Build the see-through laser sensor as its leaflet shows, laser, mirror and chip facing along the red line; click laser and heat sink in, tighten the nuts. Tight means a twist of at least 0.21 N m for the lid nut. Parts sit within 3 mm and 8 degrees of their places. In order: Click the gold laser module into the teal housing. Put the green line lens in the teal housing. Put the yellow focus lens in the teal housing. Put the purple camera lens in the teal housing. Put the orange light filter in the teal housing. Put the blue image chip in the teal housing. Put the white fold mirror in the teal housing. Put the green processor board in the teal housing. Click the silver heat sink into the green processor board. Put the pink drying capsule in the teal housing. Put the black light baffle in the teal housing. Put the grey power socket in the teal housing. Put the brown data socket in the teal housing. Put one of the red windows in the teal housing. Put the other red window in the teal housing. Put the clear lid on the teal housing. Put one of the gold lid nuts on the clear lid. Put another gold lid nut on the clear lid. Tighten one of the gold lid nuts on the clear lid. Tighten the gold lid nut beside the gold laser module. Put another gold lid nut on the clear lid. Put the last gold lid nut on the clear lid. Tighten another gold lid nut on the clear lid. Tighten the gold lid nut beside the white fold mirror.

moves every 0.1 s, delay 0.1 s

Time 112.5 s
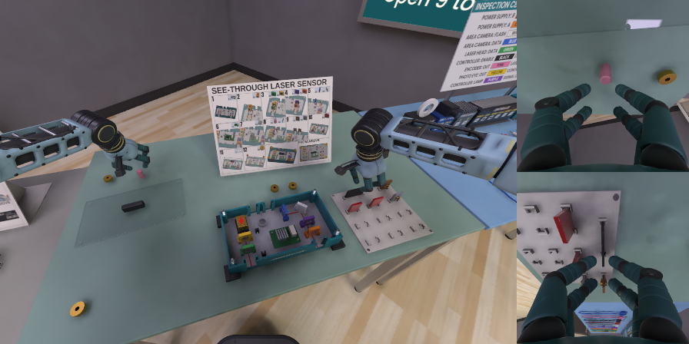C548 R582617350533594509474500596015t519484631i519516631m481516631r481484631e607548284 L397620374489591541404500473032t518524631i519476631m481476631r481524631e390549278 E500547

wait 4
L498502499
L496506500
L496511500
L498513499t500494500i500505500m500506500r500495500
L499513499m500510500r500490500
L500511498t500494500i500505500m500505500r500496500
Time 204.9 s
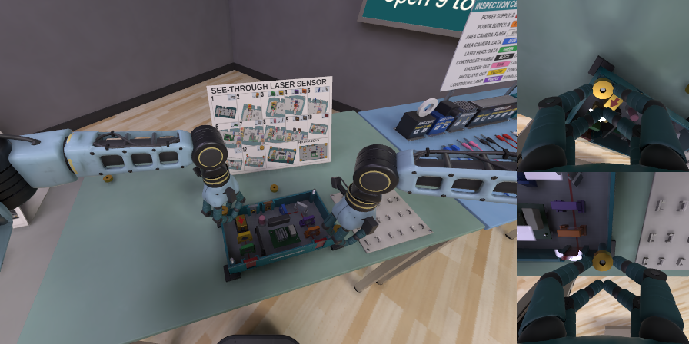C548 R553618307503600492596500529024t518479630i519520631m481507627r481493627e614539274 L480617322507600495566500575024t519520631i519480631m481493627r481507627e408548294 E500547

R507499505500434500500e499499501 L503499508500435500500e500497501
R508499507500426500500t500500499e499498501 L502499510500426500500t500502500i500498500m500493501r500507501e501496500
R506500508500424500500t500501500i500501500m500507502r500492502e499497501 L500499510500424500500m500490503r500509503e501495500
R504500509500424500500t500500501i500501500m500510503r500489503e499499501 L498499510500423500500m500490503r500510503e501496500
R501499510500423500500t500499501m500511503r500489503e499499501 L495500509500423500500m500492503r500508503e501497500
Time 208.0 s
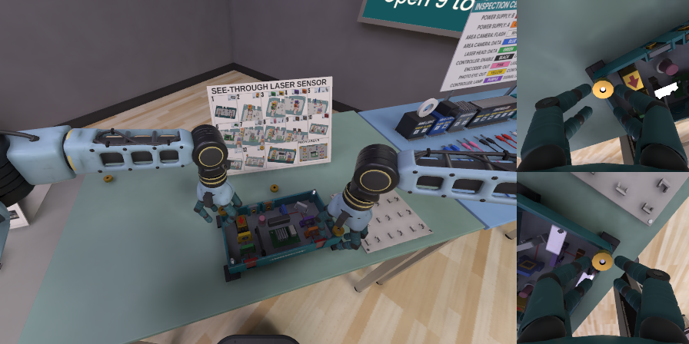C548 R549618308494600494571500430031t518476631i519523631m481524631r481476631e615540274 L475617321498600491597500477030t519523631i519477631m481477631r481524631e409546294 E500547

R500500498500493500500t500501500i500497499r500503499 Lt500499500
R500500498500496500500t500506498i500489496m500490497r500510497 Lt500494498i500510497m500509497r500490497
Rt500512496i500481493m500483493r500518493 Lt500489496i500519493m500517494r500483494
R498500501500513500500t500514495i500478491m500481492r500519492 L498500499500513500500t500487495i500522491m500519492r500480492
R496499504500536500500 L494500501500536500500r500487494e502498501
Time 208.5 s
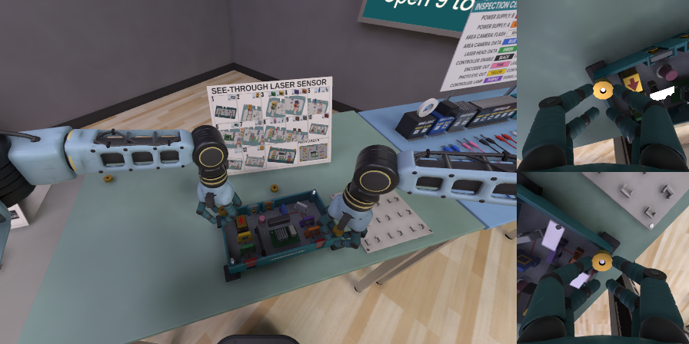C548 R549618307495600493577500436022t518480630i519518631m481508627r481492627e615540274 L476618321499600491599500484022t519519630i519481631m481491627r481509627e409546294 E500547

R495499507500558500500t500515495i500477491m500491496r500509496 L492499503500558500500t500485495i500523490m500509496r500491496e502498501
R495499509500571500500 L491499505500571500500e502497501
R497500510500576500500 L492499507500576500500e500499500
R500500510500577500500 L493500508500577500500e500500500
R502500510501578500500 L496500509500577500500e500500500
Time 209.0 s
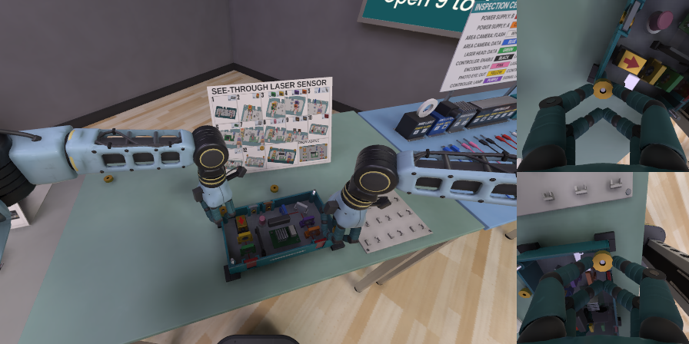C547 R547618311491600499503499400021t518481630i519518631m481506626r481494626e615540274 L473618323493600495554500416021t519519630i519481631m481494626r481506626e409546294 E500547

R505499509501578500500 L498500510500577500500e500500500
R507499508500578500500 L501499510500578500500e500499500
R509500506500577500500 L503499510500578500500e500499500
R510500504500577500500 L506499508500578500500e500499500
R511500501500577500500 L507500507500577500500
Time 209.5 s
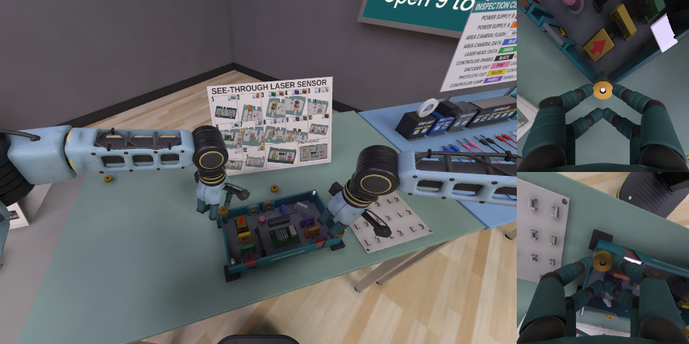C548 R550618315495600507412500452021t518481630i519518631m481506626r481494626e615540273 L473618328493600504450500414021t519519630i519481631m481494626r481506626e409545294 E500547

R511500499500577500500e498498502 L509500505500577500500
R511500497500578500500e498498502 L510500503500577500500
R510500494500578499500e498499503 L511499500500578500500
R509499492500578499500e499500502 L511499498500578500500
R507499490500577500500e498500502 L510499495500578500500
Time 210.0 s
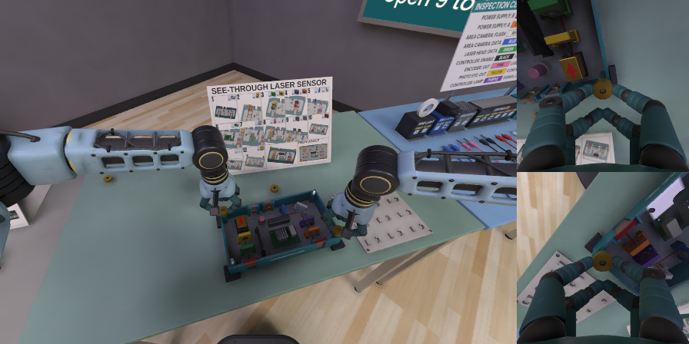C548 R555618315505600507417500556021t518481630i519519631m481506626r481494626e615539273 L477618330500600508400500505021t519519630i519481631m481494626r481506626e409546294 E500547

R505500489500577500500e497500503 L509499493500577499500
R503500488500577500500e497500503 L508499491500577499500
R500500487500577499500e498500503 L506500489500577499500
R498499487500577500500e498501502 L504500488501578500500
R495500488500577500500e499501502 L501500487500578500500
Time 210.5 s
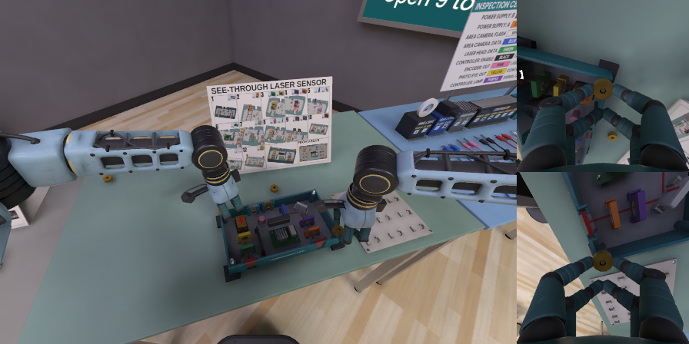C548 R556618311509600499512500599021t518481630i519519631m481506626r481494626e614539274 L481618327508600503459500591021t519519630i519481631m481494626r481506626e408547294 E500547

R493500489500578500500e499501502 L499499487500577500500
R491500491499578500500e499501502 L496499488500577500500
R492499493499564500500t500507498i500487496m500496498r500504498 L495499490500564499500t500493498i500512496m500504498r500496498
R494499496500541500500t500501500i500501500m500501500r500500499 L496499493500541499500t500499500i500499500m500499500r500499500
R498498498500508500500t500498500i500502500m500502500r500498500 L499498498500506500500t500502500i500498500m500498500r500502500
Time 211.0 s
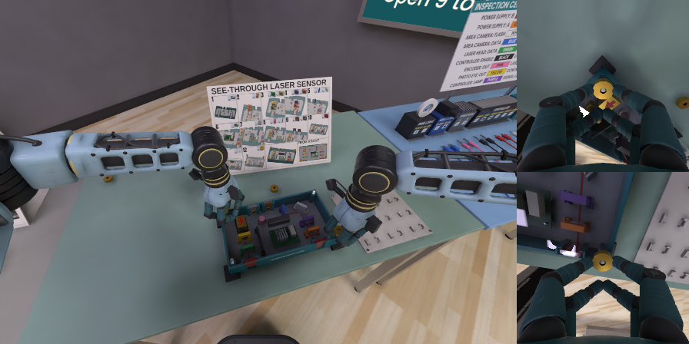C548 R554618307504600492591500541022t518481630i519519631m481506627r481494626e614540274 L480618323507600495558500582022t519519630i519481631m481494626r481506626e408548294 E500547

R503498501500476500500t500496500i500504500m500504501r500496501 L501498503500471500500t500504500i500496500m500496500r500504500e500498500
R506498503500452500500t500496500i500504500m500504501r500496501 L503499506500446500500i500496500r500504500
R507499505500440500500m500503500 L502499509500432500500i500498500
R505500506500436500500t500499500m500509502r500490502e499499501 L501499510500428500500t500499500i500499500m500492502r500509502e502496501
R504500507500436500500m500511503r500489503e498498501 L498499510500426500500t500500501i500499500m500489503r500511503e502495502
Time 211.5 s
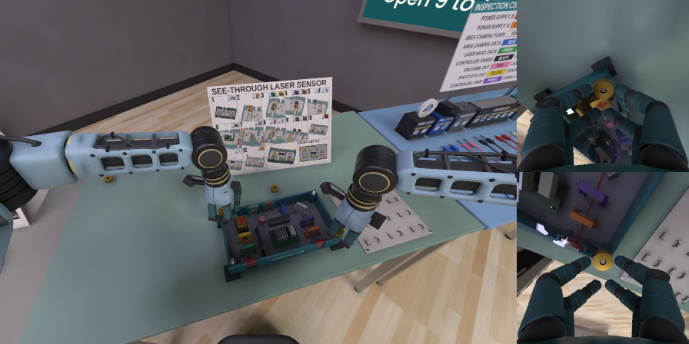C547 R555618308506600494573500569031t518476631i519524632m481511627r481490627e615540274 L481618324508600498521500598030t519523631i519477631m481490626r481510627e408548294 E500547

R503499508500436500500m500510503r500489503e498497501 L497499509500426500500t500501500m500489503r500511503e502494501
R502499508500436500500m500507502r500493502e499499501 L494500508500426500500m500492503r500508503e501496500
R500499508501436500500m500505501r500495501e499499501 L493500507500427500500t500501500m500495502e503497500
R498499508501436500500 L491499506501427500500r500503501e502498501
R496499508501435500500 L490499504501426500500e503496501
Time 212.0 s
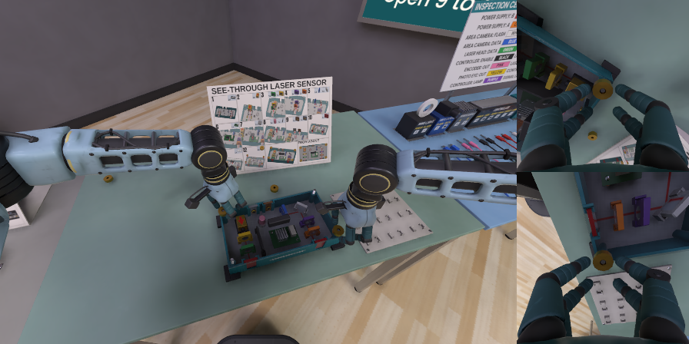C548 R556618312508600502481500598032t518476631i519525632m481523631r481477630e614539274 L479618329505600507420500559032t519524631i519476631m481477631r481523631e408546294 E500547

R494499507500435500500t501499500 L489499501500426500500m500499500
R493500506500435500500 L489500499500426500500
R492500505500436500500e498500502 L489499497500426500500
R491500504500436500500e500499501 L490500495500426500500
R491499502501436500500e500499500 L491500492500427500500
